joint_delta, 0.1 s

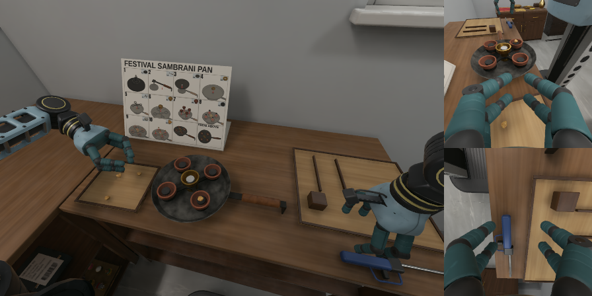R joints 65 74 -53 137 95 -104 59, 334 -247 105, 0 0 -100, 100 4 0, 66, tips 19 -41 132, 19 41 131, -19 41 131, -19 -41 131. L joints 69 84 -76 85 150 -98 -12, 383 344 127, -20 -87 -46, -97 23 -1, 17, tips 19 17 131, 19 -16 131, -19 -17 131, -19 17 131. Torso joints 549. Base. Head 12 45. Camera 132 18 491, 69 15 -71, 21 -98 0

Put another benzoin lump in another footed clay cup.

R498500498500497502500501t500500500i500500500m500501500r500499500 L495478479363495453440501t500501500i500500500m500500500r500500499 T502 B500500500
